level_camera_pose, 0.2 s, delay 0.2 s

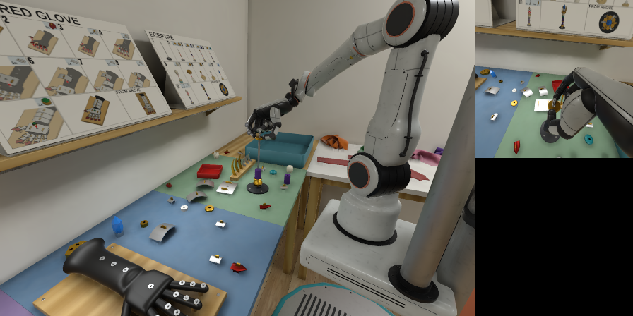R 86 270 876, -30 87 -41, -81 0 59, 16, tips 24 40 155, 25 90 156, 9 64 90, -15 61 80, -31 59 73. Base. Camera 1281, 0 37 93, 100 0 0
R522568469470587459419500559016t500500500i500500500m500500500r500500500l500500500 B500500500

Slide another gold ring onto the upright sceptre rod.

R521569469470587460419500559001t500505498i501496498m500500499r500500499
